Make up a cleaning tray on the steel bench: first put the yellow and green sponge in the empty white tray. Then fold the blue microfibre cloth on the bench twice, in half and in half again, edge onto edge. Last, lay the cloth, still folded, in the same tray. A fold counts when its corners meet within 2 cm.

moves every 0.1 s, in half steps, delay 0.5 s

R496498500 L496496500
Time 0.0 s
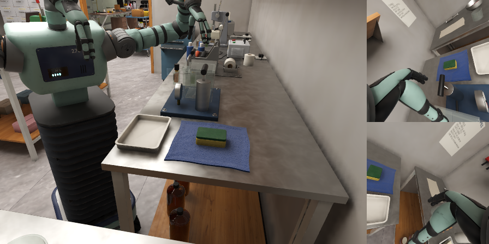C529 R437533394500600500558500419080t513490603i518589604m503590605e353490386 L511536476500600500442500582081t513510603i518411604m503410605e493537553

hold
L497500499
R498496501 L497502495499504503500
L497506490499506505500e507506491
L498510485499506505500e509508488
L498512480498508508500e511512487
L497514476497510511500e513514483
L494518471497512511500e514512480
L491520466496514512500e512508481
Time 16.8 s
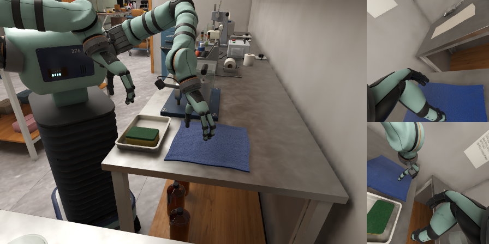C529 R461564390500600502583501444062t513502604i518577606m503577605e371512378 L513587391498600498432500573071t512502604i518418605m503418605e496512478

R555544498500492496500 L542518477499468498500
R556538499 L540522476499468498500
R555534502 L533524478499470498500
R557530501499500498500 L528524481499474498500
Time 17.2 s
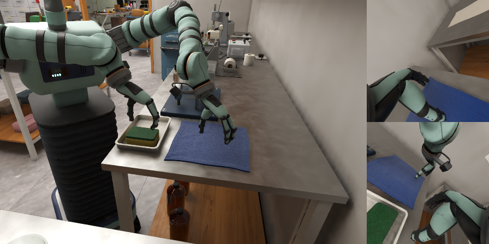C529 R475581388500600503592501460062t513502604i518577606m503577605e381526379 L525588387498600497415500553071t512502604i518418605m503418605e493516470

R553524503 L516514488499482498500
R544520504 L504504495
R525512504
R507504503 L495496503
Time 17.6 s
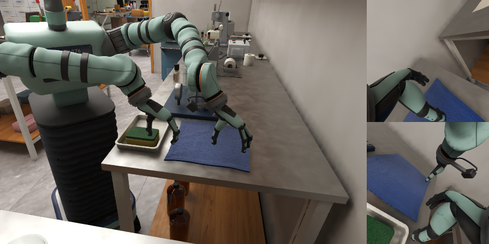C529 R488591387501600504593501463062t513502604i518577606m503577605e392536386 L534593381498600497405500531071t512502604i518418605m503418605e489527459

hold
R495496499
hold
hold
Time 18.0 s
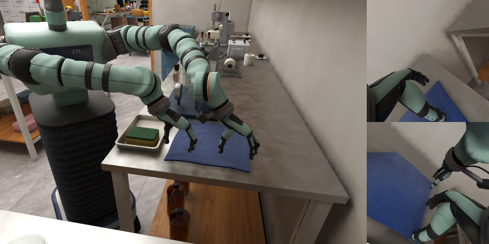C529 R498596388501600504593501464062t513502604i518577606m503577605e402543398 L537596379499600496403500523071t512502604i518418605m503418605e487532455

hold
R495494503 L495494503
R492492502 L493494504
R490492503
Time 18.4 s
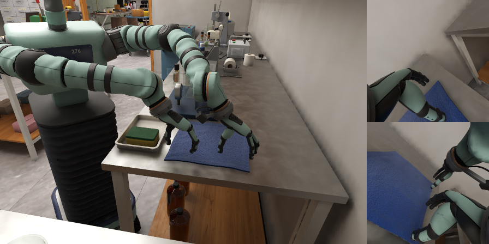C529 R498596387501600503593500463062t513502604i518577606m503577605e402544398 L537596379499600496403500523071t512502604i518418605m503418605e487532455

hold
hold
hold
R497508507t500505500i500497499m500495500 L496506505t500494500i500504500m500505500
R498518508 L497516507i500510500
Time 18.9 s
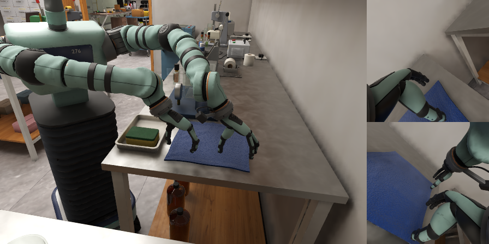C529 R498595388501600503593500463062t513502604i518577606m503577605e401543397 L537596380499600496403500523071t512502604i518418605m503418605e487532455

R499520505i500496500 L499518505t500494500m500505500
R497518502t500506500 L497516502t500494500i500504500m500505500
R495516503t500501500 L495512503t500496500i500502500m500505500
R495512503i500499500 L495508503t500496500i500502500m500501500
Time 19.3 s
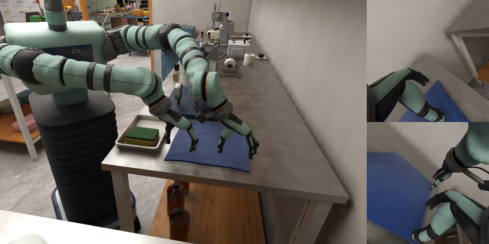C529 R498596388501600503593500463061t513503604i518576606m503576605e402544398 L537597380499600496403500523070t512502604i518419606m503419605e487532455

R494508501 L497506502t501492500i500506500m500502500
R494506501 L497506502t500498500i500501500m500501500
Lt500501500i500499500m500502500
hold
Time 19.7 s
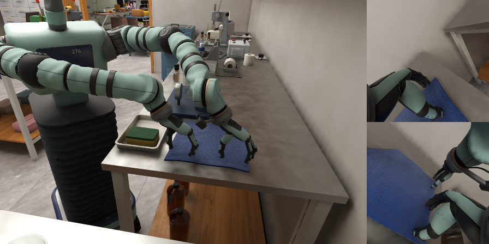C529 R499601389501600503593500463051t513509604i518572606m503572605e402547399 L537601380499600496403500523055t512494604i518427606m504426605e488534455

R494498501
hold
hold
hold
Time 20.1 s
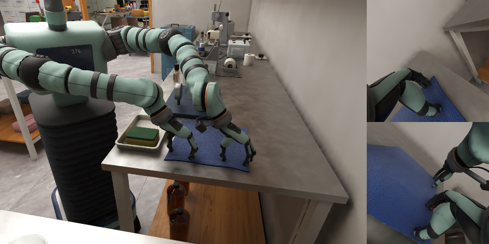C529 R499603389501600503593500464051t513507604i518571605m503572605e403548399 L537603380499600496403500523049t513490604i518430606m504427605e488536454

R496498500 L495498503
R496500500 L495500503
R495502503 L497502502
hold
Rt500499501 L497502502
Rm500499501
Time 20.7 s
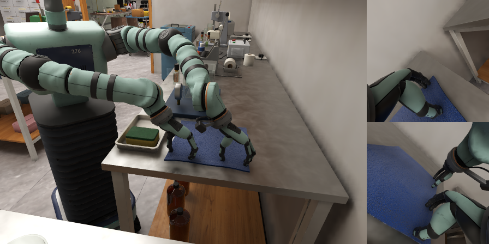C529 R499603389501600503593500463051t513507604i518571605m504572605e403548399 L537603380499600496403500523051t513492604i518429606m504428605e488536454

hold
Li500499500m500501501
R496502500i500499500 Lt500501501
Rt500508500i500494500m500497500
Rt501516498i500488499m500494499 Lt500501500
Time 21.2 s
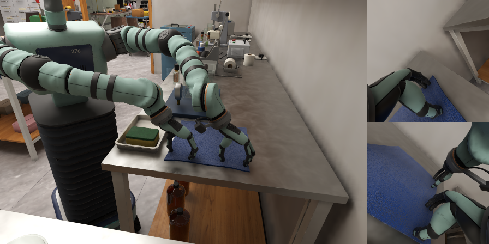C529 R499603389502600503593500463052t513507605i518572605m503572605e403548400 L537604380500600496403501523051t513492604i518429605m504428605e487536454

Rt501518498i500488499m500493499 L494502501t500497500i500504500m500505500
Rt501515497i500489499m500491499 L492502502t500498500
Rt500510497i500491498m500490499 L490502503t500496500i500505500m500505500
R495502503i500493499m500491500 L489502504i500505500m500505500
Rt500503499i500494499m500492499 L489502504i500505500m500505500
R494502501m500494500 L488502503t500496500i500505500m500505500
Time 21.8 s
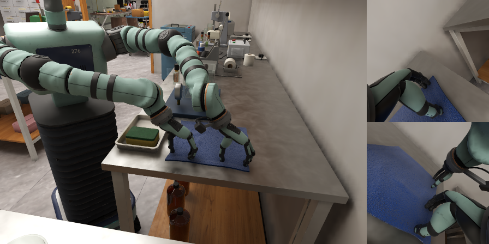C529 R499604389502600503593500463030t514521604i518561605m504568605e403548400 L536604380500600496403501523050t512493605i518431605m504430605e487536454

Rt500501501i500497500m500495500 L488502503i500505500m500505500
Rm500496500 L489502504t500496500i500506500m500505500
R496502500t500502500i500498500m500496500 L489504504t500495500i500506500m500505500
Rt500503500i500497500m500496500 L489504504i500506500m500505500
